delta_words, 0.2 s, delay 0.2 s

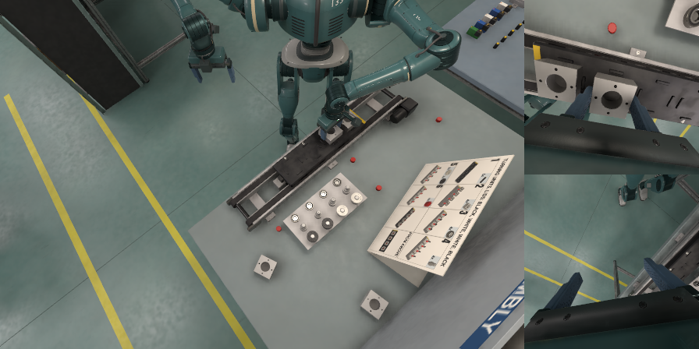R -259 742 681, 0 100 0, 99 0 -10, 110. L 141 941 556, 0 100 0, -78 0 -63, 64. Base. Camera 1943, -12 92 38, 99 13 0

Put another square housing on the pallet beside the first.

R right 0 L left 1 down 5 tipaway 0 close 13 B500500500
